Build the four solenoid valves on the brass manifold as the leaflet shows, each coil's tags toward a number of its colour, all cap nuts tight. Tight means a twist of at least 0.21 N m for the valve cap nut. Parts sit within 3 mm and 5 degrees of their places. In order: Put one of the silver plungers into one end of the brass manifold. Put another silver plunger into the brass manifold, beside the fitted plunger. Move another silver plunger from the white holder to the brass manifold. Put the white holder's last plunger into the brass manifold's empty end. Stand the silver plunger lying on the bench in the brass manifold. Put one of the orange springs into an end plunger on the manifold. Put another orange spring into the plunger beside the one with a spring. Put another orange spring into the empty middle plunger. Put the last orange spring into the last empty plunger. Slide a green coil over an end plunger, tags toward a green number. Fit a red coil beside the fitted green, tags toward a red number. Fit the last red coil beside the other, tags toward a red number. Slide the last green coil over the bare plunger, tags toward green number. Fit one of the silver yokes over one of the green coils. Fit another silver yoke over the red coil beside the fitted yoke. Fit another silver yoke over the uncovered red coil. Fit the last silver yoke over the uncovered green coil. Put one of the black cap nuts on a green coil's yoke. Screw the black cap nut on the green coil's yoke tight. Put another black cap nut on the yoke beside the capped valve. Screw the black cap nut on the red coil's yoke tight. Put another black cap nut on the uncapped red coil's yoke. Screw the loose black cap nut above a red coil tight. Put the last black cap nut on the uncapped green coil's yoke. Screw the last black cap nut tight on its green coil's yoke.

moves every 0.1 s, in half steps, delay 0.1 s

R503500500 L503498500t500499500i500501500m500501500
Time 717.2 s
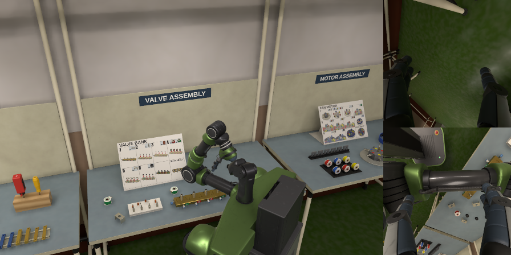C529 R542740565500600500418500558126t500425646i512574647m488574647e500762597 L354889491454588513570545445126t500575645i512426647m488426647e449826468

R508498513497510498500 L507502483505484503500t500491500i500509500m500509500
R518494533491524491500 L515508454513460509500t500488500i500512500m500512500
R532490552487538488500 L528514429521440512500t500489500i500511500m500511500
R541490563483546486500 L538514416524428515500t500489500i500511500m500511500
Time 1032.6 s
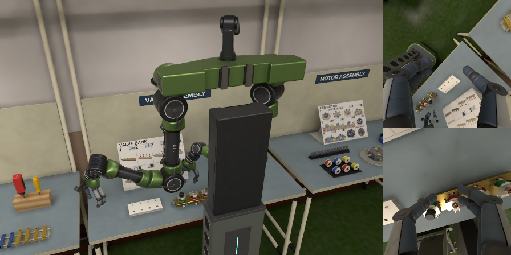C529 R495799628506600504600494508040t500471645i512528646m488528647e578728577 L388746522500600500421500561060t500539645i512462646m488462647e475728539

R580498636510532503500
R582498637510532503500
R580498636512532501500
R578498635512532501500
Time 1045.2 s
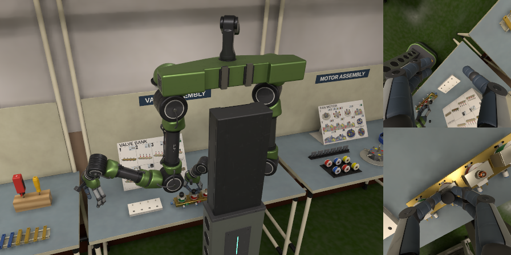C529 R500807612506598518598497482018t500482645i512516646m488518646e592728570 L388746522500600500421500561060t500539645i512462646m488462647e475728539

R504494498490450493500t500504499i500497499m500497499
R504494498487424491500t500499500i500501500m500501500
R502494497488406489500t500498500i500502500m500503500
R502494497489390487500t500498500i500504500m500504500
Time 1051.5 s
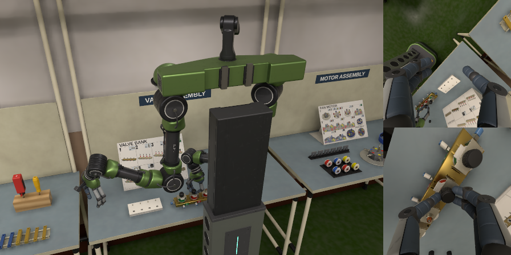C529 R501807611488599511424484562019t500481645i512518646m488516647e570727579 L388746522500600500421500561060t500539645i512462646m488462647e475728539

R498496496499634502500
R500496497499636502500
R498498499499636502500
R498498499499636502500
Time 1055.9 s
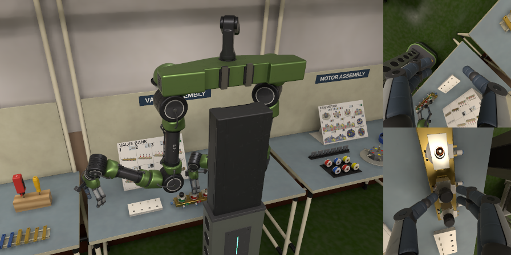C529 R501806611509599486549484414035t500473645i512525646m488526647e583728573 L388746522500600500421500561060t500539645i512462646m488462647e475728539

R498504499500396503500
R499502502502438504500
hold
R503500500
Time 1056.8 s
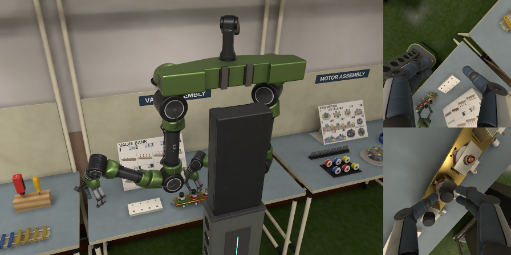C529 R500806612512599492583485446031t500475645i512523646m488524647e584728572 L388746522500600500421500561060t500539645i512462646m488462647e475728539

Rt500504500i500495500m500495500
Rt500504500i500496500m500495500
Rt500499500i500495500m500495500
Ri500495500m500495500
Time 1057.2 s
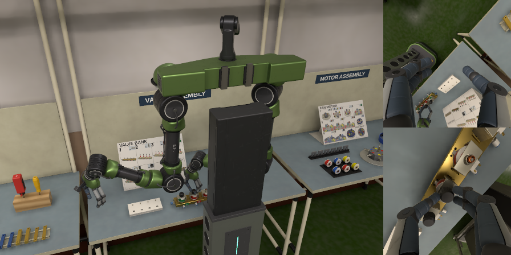C529 R500806612512599492583485446022t500478645i512518647m488518647e584728572 L388746522500600500421500561060t500539645i512462646m488462647e475728539

Rt500501500i500499500m500499500
Rt500508498i500497498m500497498
Rt500513496i500494497m500494497
Rt500514495i500491497m500491497
Rm500491497
R503498500500512500500
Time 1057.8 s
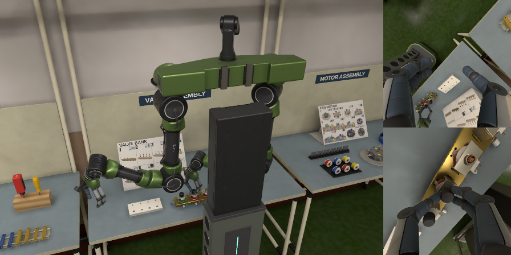C529 R500806612512599492583485446019t500480645i512517646m488516646e584728572 L388746522500600500421500561060t500539645i512462646m488462647e475728539

R503498500500532500500
R503500500498562499500
R506500499498594499500
R507500500500620500500
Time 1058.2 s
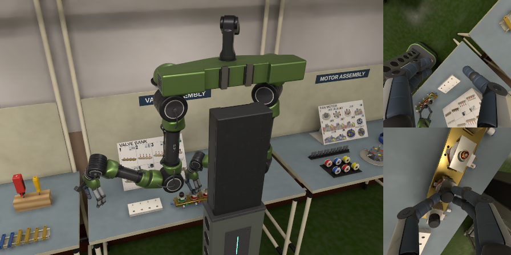C529 R500806612511599488567484427019t500480645i512516646m488516646e584728573 L388746522500600500421500561060t500539645i512462646m488462647e475728539

R507500500500632500500
R507498500500636500500
R507498500501636498500
R507498500501636498500
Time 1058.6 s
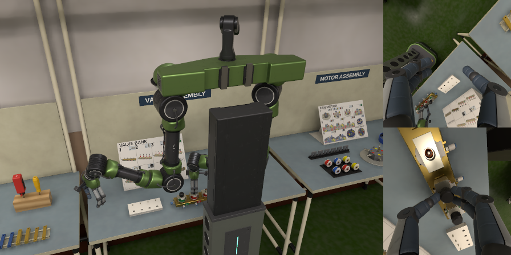C529 R500806612497599484485484403019t500480645i512516646m488516646e579728575 L388746522500600500421500561060t500539645i512462646m488462647e475728539

R507498497501636498500
R507498497500636497500
R505500496498634499500
R505498496498634499500
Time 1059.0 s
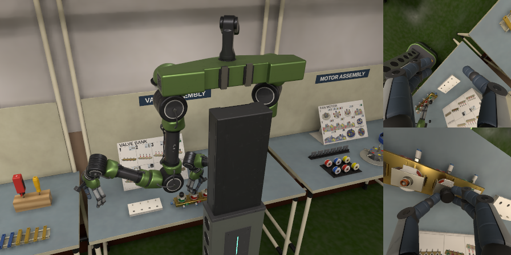C529 R501807612487599490423484438019t500480644i512516646m488516646e574728576 L388746522500600500421500561060t500539645i512462646m488462647e475728539

R505498496498634499500
R503498495498634499500
R503498495498634499500
R502498497498634499500
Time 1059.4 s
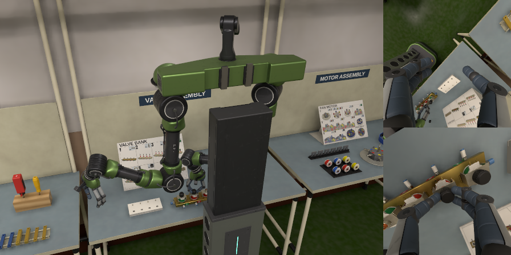C529 R501807612484599502402484514019t500480644i512516646m488516647e570727579 L388746522500600500421500561060t500539645i512462646m488462647e475728539

R501498496498636499500
R501498496498636499500
R500498497500636500500
R500498497500634500500
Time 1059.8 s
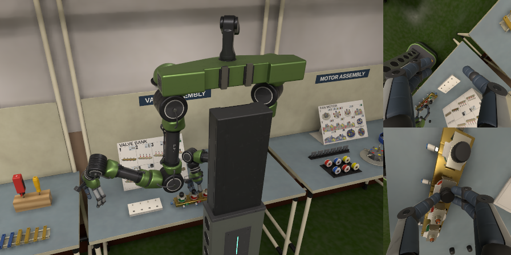C529 R501807611491599513445484582019t500480644i512516646m488516647e570727580 L388746522500600500421500561060t500539645i512462646m488462647e475728539

R500498497499634502500
R501498498499636502500
R500498500499636502500
R500498500499636502500
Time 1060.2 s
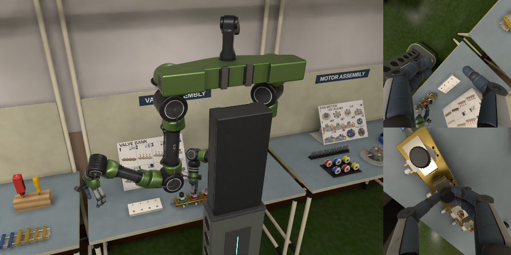C529 R500807611504599515523484596019t500480644i512516646m488516647e574728578 L388746522500600500421500561060t500539645i512462646m488462647e475728539

R502498501499634502500
R502498501500634500500
R502500501502634501500
R503500502502632501500
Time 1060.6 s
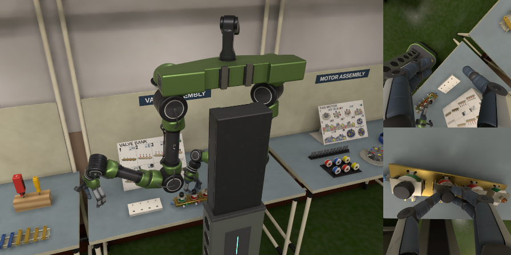C529 R500807611514599507586484548019t500480644i512516646m488516647e580728575 L388746522500600500421500561060t500539645i512462646m488462647e475728539

R503500502502628501500
R503498502502610501500t500511497i500491496m500490496
R502498501502570501500
hold
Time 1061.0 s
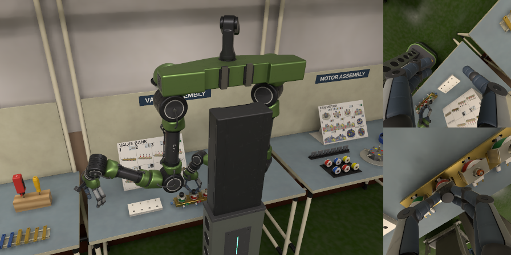C529 R500807612515599495596484477019t500480645i512516646m488516646e583728573 L388746522500600500421500561060t500539645i512462646m488462647e475728539

hold
hold
hold
R504498498500474500500t500506498i500495498m500494498
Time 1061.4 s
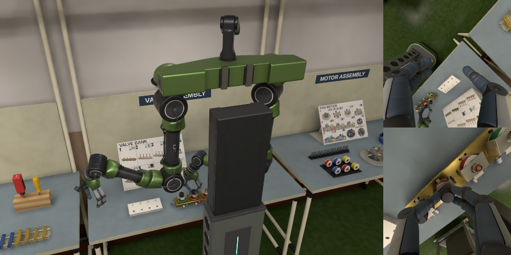C529 R500807612514599495594485470019t500480645i512516646m488516646e584728573 L388746522500600500421500561060t500539645i512462646m488462647e475728539

R502496497500446500500t500501500i500499500m500499500
R502494497500414500500t500499500i500501500m500501500
R503494495500390500500t500498500i500503500m500503500
R503496495500372500500t500497500i500504500m500504500
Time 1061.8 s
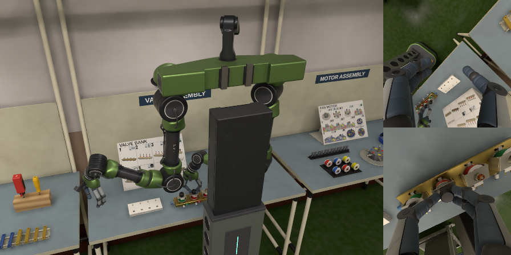C529 R500806612516599500599484505022t500478645i512518647m488517647e583728573 L388746522500600500421500561060t500539645i512462646m488462647e475728539

R502498497500362500500t500495500i500507500m500508500
R504498498499356502500t500495500
R503498500499354502500t500497500
R504498498499356502500t500500501i500502500
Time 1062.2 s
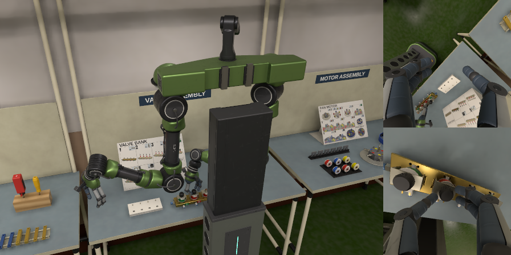C529 R501806611510599513562484577034t500473645i512524646m488524647e579728575 L388746522500600500421500561060t500539645i512462646m488462647e475728539

R504498498500356500500t500501500
R504498498498356499500i500501500
R506498499498356499500
R506500499500356497500
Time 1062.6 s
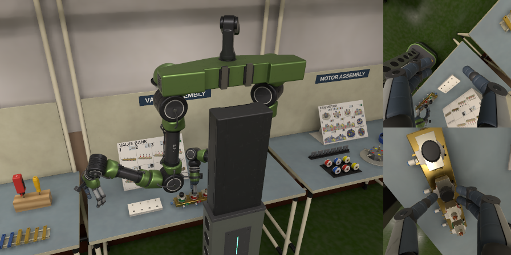C529 R501806611496599516479484596035t500473645i512525647m488525647e574728578 L388746522500600500421500561060t500539645i512462646m488462647e475728539

R504500501501356498500
R504498501501356498500
R504498501501356498500
R503498502501356498500
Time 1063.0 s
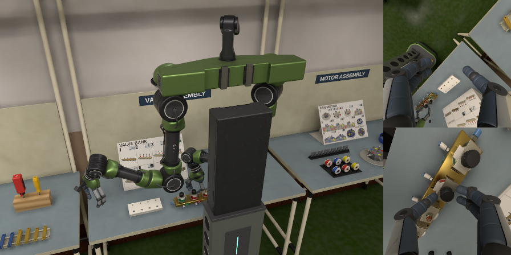C529 R501806611485599507412484545035t500473645i512525647m488525647e570727579 L388746522500600500421500561060t500539645i512462646m488462647e475728539

R502498501501356498500
R502498501501354498500
R503498500501354498500
R503500500501354498500
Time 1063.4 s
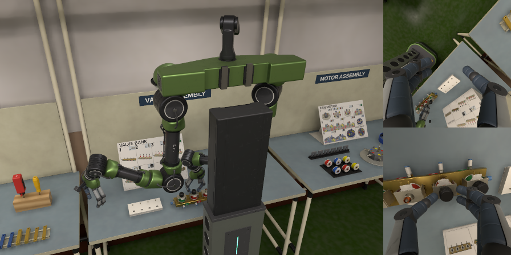C529 R501806612485599493410484460035t500473645i512526647m488525647e571727578 L388746522500600500421500561060t500539645i512462646m488462647e475728539

R502500501502356501500
R502500501502356501500
R500498500502356501500
R498498499502356501500
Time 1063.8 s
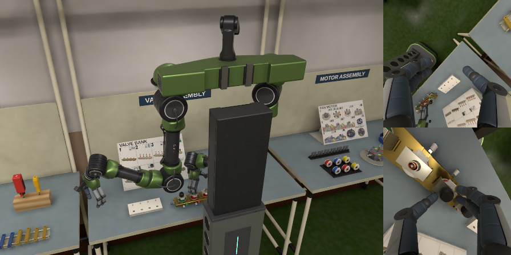C529 R501806612498599484485484402035t500473645i512526647m488525647e578728575 L388746522500600500421500561060t500539645i512462646m488462647e475728539

R500498497500356503500
R500502497500362503500
R498504499500368503500
R500504500502396504500
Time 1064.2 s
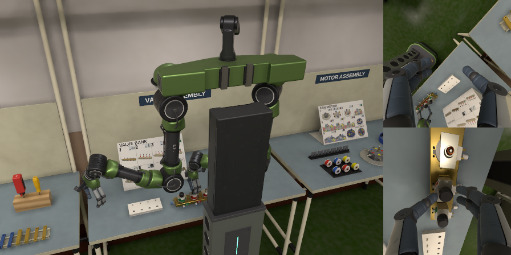C529 R500806612510599486557483419035t500473645i512526647m488525647e582728573 L388746522500600500421500561060t500539645i512462646m488462647e475728539

R499502502502438504500
hold
hold
hold
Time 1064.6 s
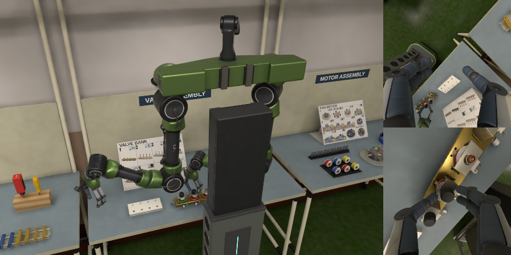C529 R500806612513599492582485445035t500473645i512526647m488525647e584728573 L388746522500600500421500561060t500539645i512462646m488462647e475728539

hold
Rt500505500i500495500m500495500
hold
Rt500505500i500495500m500495500
Rt500505500i500495500m500495500
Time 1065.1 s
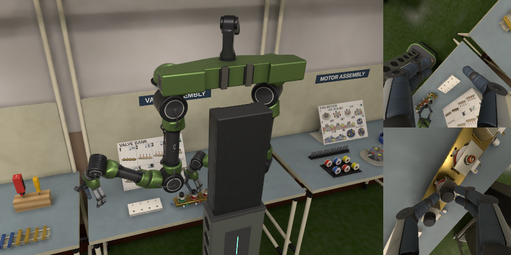C529 R500806612512599492582485445027t500477645i512522647m488522647e584728573 L388746522500600500421500561060t500539645i512462646m488462647e475728539

Rt500505500i500495500m500495500
Rt500499500i500495500m500495500
Rt500501500i500499500m500499500
Rt500506498i500496498m500496498
Rt500512496i500493497m500493497
Rt500515494i500490496m500490496
R503498500500510500500t500514495i500491497m500491497
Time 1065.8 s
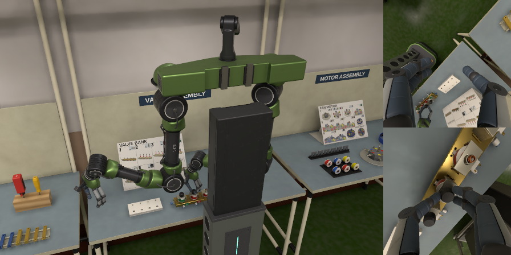C529 R500806612512599492582485445020t500480645i512518646m488517646e584728573 L388746522500600500421500561060t500539645i512462646m488462647e475728539

R504498501500530500500
R507500500498562499500
R507500500498596499500i500491497
R509500501500620500500
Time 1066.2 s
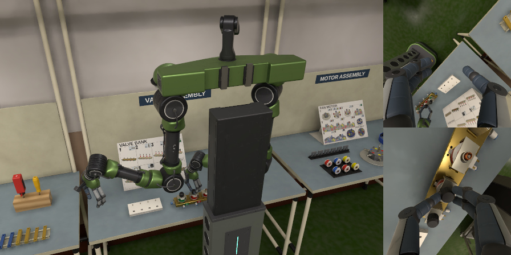C529 R500807612511599489572485432019t500481645i512517646m488517646e584728573 L388746522500600500421500561060t500539645i512462646m488462647e475728539

R509500501501632498500
R508502499501636498500
R508502499501636498500
R507500497501636498500
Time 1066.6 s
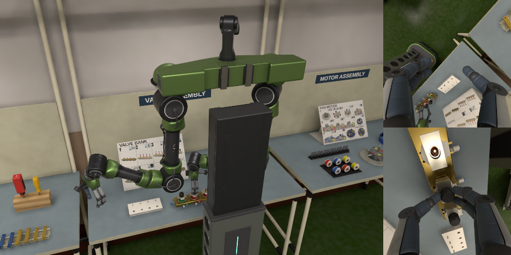C529 R500807612498599484495484401019t500481645i512517646m488517646e578728575 L388746522500600500421500561060t500539645i512462646m488462647e475728539

R508502496500636497500
R506500495500636497500
R506500495498634499500
R503500495498634499500
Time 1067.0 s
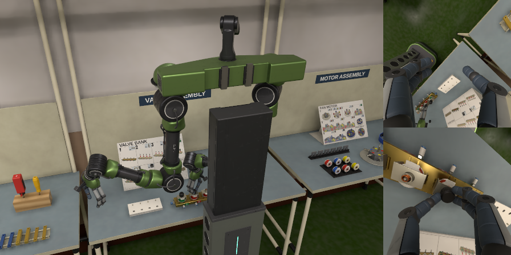C529 R501807612488599489430484430019t500481645i512517646m488517646e574728577 L388746522500600500421500561060t500539645i512462646m488462647e475728539

R503500495498634499500
R503500495498634499500
R502500497498634499500
R501498496498636499500
